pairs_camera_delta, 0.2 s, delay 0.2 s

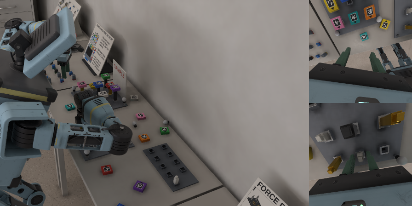R -325 154 1691, -6 84 55, 47 50 -72, 34. L -460 -156 1843, -6 84 54, -3 54 -84, 58. Base. Camera 1114, 6 -83 -55

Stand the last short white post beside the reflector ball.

R: position x=+1 y=-13 z=-8 | L: position x=+0 y=+0 z=+0 | base forward=+0 left=+0 turn_left=+0.0
